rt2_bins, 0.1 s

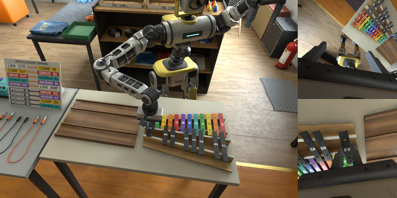R 414 -349 102, 0 0 -100, -46 -89 0, 21. L 385 122 537, 0 0 -100, 0 -100 0, 110. Base. Camera 944 -542 852, -67 24 -70, 34 94 0

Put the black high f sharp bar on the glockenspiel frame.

0 128 129 124 128 128 128 254 128 128 128 128 128 128 0 128 128 128
